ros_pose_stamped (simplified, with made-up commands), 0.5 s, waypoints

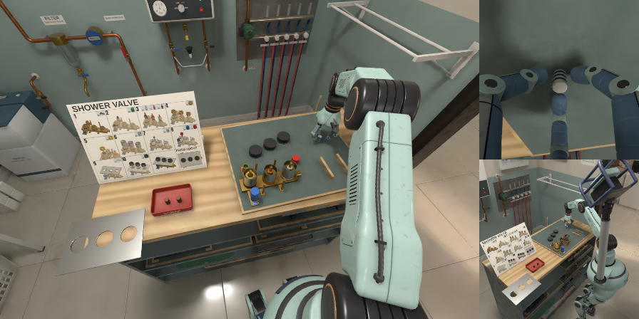R 541 -343 38, -1 0 -100, 76 65 -1, 30, tips 0 -23 146, 20 11 146, -20 12 146. Base. Head -17 52. Camera 44 188 669, 59 -18 -78, -30 -96 0
pose: {position: {x: 0.5413, y: -0.3428, z: 0.0383}, orientation: {x: -0.416, y: -0.909, z: 0.002, w: 0.005}}
gripper: {position: 0.0298}
thumb: {thumb_x: 0.0000, thumb_y: -0.0232, thumb_z: 0.1461}
index: {index_x: 0.0197, index_y: 0.0112, index_z: 0.1463}
middle: {middle_x: -0.0196, middle_y: 0.0117, middle_z: 0.1462}
base: {forward: 0.0000, left: 0.0000, turn_left: 0.000}
head: {pan: -0.299, tilt: 0.901}

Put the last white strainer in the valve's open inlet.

pose: {position: {x: 0.5412, y: -0.3426, z: 0.0385}, orientation: {x: -0.416, y: -0.909, z: 0.002, w: 0.005}}
gripper: {position: 0.0154}
thumb: {thumb_x: 0.0000, thumb_y: -0.0154, thumb_z: 0.1461}
index: {index_x: 0.0124, index_y: 0.0075, index_z: 0.1463}
middle: {middle_x: -0.0138, middle_y: 0.0086, middle_z: 0.1463}
base: {forward: -0.0001, left: 0.0001, turn_left: 0.000}
